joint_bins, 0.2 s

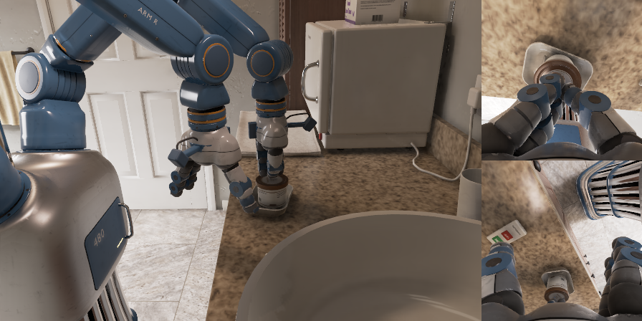R joints 8 33 25 112 -43 52 -105, 438 -113 120, 0 0 -100, -87 50 0, 115, tips 0 -72 115, 15 71 117, -15 70 117. L joints -22 51 -11 83 -14 52 125, 538 44 92, 0 0 -100, 18 -98 0, 0, tips 0 8 116, 16 -6 119, -16 -6 119. Torso joints 192. Camera 534 -662 408, -8 92 -39, 100 6 -5

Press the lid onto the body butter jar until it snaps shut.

128 128 128 128 128 128 128 255 128 128 128 128 128 128 128 128 128 128 128 128 129 128 128 128 0 128 128 128 128 128 128 128 128 128 128
